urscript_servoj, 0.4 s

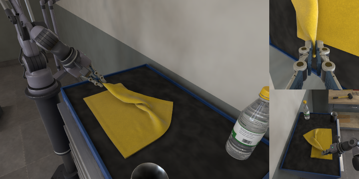R joints 37 -10 116 38 86 5, 344 -81 73, 43 44 -79, -54 -57 -61, 4. Camera 584 -611 424, -16 81 -56, 98 20 2
servoj([0.6516, -0.1690, 2.0295, 0.6573, 1.4977, 0.0868])
rq_move(245)

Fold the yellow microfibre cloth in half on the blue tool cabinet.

servoj([0.7674, -0.1096, 2.1691, 0.7358, 1.5712, -0.0014])
rq_move(255)
